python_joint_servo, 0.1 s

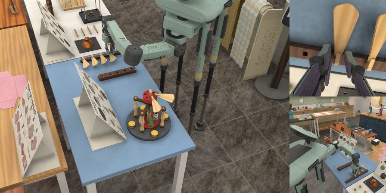R joints 7 105 81 115 73 89 -12, 391 -407 49, -2 -5 -100, 93 -36 0, 23. Torso joints 617. Base. Camera 1786 846 1430, -59 -41 -70, -58 81 2
arm.servo_j([0.123, 1.827, 1.409, 2.005, 1.279, 1.556, -0.214])
arm.gripper.move(0.023)
torso.move(0.617)
base.move(0.000, 0.000, 0.000)

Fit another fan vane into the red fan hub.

arm.gripper.move(0.009)
